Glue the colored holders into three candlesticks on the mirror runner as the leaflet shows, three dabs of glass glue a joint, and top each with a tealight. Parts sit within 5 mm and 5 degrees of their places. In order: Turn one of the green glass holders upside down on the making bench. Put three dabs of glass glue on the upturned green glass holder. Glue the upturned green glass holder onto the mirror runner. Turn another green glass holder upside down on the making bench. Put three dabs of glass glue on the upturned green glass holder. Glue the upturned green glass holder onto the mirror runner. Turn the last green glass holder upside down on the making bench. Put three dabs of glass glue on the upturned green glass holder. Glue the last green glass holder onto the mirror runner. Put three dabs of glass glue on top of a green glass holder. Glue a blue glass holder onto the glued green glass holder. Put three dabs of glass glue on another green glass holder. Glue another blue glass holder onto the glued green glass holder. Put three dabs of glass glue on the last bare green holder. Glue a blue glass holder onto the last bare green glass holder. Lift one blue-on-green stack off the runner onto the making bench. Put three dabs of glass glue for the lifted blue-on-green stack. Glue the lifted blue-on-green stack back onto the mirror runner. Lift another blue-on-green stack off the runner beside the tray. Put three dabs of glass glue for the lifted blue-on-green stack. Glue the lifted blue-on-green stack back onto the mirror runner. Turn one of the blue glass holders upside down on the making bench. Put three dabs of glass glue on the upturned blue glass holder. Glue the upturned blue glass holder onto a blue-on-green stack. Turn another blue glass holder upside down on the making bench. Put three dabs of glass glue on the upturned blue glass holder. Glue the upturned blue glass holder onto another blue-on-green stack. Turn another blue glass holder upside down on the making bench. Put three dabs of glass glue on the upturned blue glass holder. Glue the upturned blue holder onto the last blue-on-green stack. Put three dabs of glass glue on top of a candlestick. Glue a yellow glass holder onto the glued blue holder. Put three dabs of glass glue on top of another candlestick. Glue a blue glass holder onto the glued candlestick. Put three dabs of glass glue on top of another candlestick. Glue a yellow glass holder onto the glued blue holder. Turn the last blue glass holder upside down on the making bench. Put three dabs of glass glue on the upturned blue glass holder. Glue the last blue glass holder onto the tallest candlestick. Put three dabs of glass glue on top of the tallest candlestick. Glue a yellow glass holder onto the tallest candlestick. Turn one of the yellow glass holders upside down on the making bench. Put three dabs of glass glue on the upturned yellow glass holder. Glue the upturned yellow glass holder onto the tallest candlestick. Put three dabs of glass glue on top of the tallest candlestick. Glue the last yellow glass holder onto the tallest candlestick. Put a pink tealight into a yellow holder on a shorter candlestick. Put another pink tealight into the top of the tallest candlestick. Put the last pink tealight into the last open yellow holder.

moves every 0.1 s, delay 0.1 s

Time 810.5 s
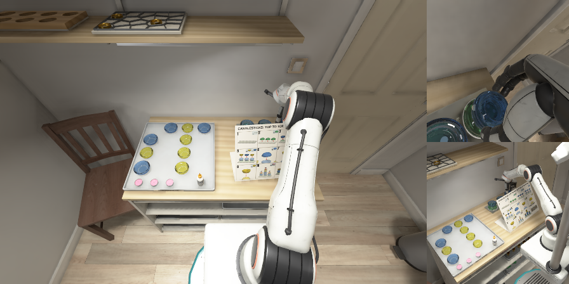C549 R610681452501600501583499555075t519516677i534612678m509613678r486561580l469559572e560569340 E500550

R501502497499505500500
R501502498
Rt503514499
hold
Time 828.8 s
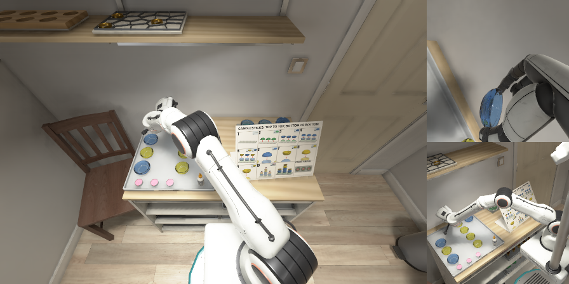C549 R441673459536578551466460585055t522514677i521616678m510563589r485560580l469560573e490579330 E500550

R511490503503513510500
R512490502503514510500t499513499i501487499r500502499
R513492502504514510500
R513493502504514510500
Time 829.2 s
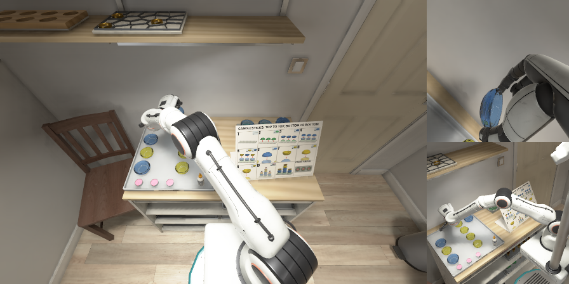C549 R446670460533582547491453588055t521513677i521615678m510563589r486561580l469560573e489580330 E500550

R514493501503514510500
R515494501503513510500
R516494501504513510500
R517495501504514510500
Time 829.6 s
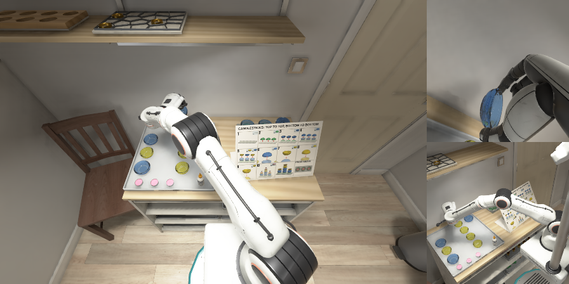C549 R451668461528584546516449584055t521513676i521615678m510563589r486561580l469560573e489581331 E500550

R519495501503514510500
R520495502503514510500
R521496502504514510500
R521497502503514509500t502514500
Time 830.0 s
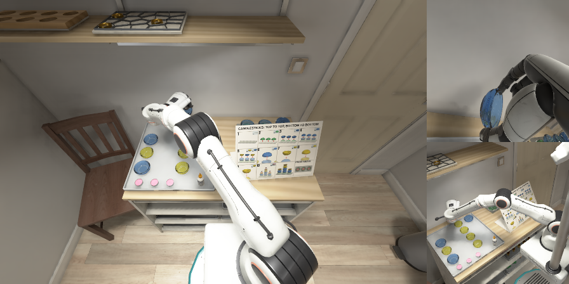C549 R459667462524586544542450575055t520513676i521615678m510563589r486561580l469560573e490582332 E500550

R522498502503514509500
R524499502504514510500
R525501502504513510500
R526501502504513509500
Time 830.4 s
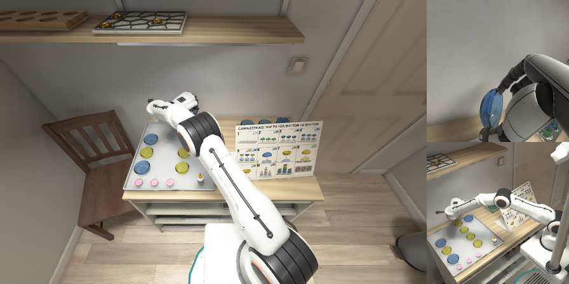C549 R468667464520587545564454561055t521513677i521615678m510563589r486561580l469560573e492583334 E500550

R527501502504514509500
R528502501504515509500
R529502500505515509500
R529503499505514508500
